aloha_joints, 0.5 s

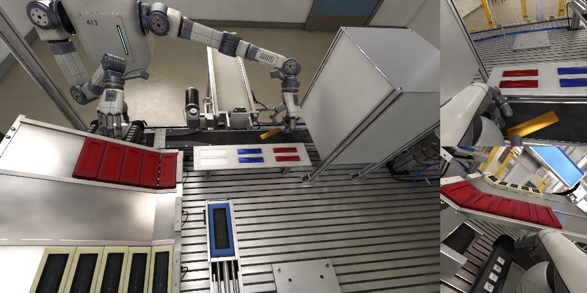R joints 18 -3 -60 126 -35 -106 44, 371 40 134, 31 -2 -95, 95 -2 31, 96, tips 15 -12 123, 21 106 124, 4 106 125, -13 107 122, -28 104 102. L joints 1 72 22 46 97 -67 -21, 378 612 131, 19 -36 -91, -90 -43 -2, 17, tips 17 -24 106, 17 -69 107, 6 -43 74, -10 -40 66, -22 -39 60. Torso joints 547. Camera 854 309 708, -56 11 -82, 9 99 7
[0.015, 1.264, 0.391, 0.810, 1.692, -1.162, -0.362, 0.17, 0.017, -0.024, 0.106, 0.017, -0.069, 0.107, 0.006, -0.043, 0.074, -0.010, -0.040, 0.066, -0.022, -0.039, 0.060, 0.313, -0.049, -1.053, 2.201, -0.617, -1.854, 0.768, 1.00, 0.015, -0.012, 0.123, 0.021, 0.106, 0.124, 0.004, 0.106, 0.125, -0.013, 0.107, 0.122, -0.028, 0.104, 0.102, 0.547]

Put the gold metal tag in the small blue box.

[0.000, 1.244, 0.394, 0.824, 1.678, -1.135, -0.360, 0.15, 0.018, -0.026, 0.106, 0.017, -0.068, 0.107, 0.006, -0.043, 0.073, -0.010, -0.040, 0.065, -0.021, -0.039, 0.060, 0.313, -0.049, -1.053, 2.201, -0.617, -1.854, 0.768, 1.00, 0.015, -0.012, 0.123, 0.021, 0.106, 0.124, 0.004, 0.106, 0.125, -0.013, 0.107, 0.122, -0.028, 0.104, 0.102, 0.547]
